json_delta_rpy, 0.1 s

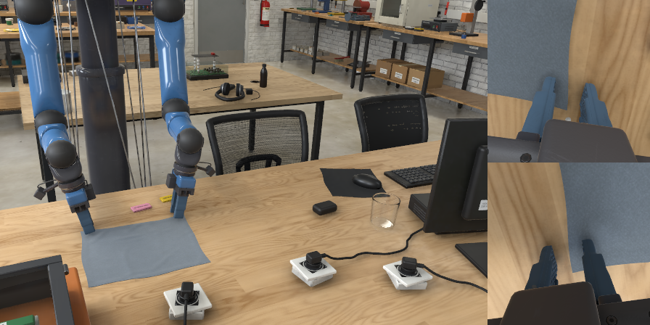R 522 -168 16, 6 21 -98, 100 -5 5, 30. L 534 88 16, 4 -21 -98, -100 5 -5, 30. Camera 1724 -284 696, -83 41 -38, 43 90 4

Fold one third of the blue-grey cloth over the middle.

{"right": {"position": {"x": 1.2, "y": 0.1, "z": 0.0}, "grip": 0.24}, "left": {"position": {"x": 1.9, "y": 0.0, "z": 0.0}, "grip": 0.24}}
